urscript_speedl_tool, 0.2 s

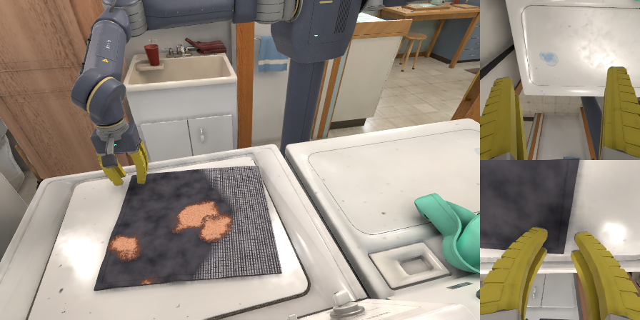R -292 467 498, 0 100 0, -99 0 -11, 36. L 743 211 553, 0 100 0, -94 0 -35, 110. Camera 497, -1 63 77, 100 1 0

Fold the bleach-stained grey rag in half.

speedl(in_tool([-0.010, -0.005, 0.056, 0.00, -0.02, 0.04]), a=5) # right
rq_move(191) # right
speedl(in_tool([0.000, 0.000, 0.000, 0.00, 0.00, 0.00]), a=5) # left
rq_move(0) # left
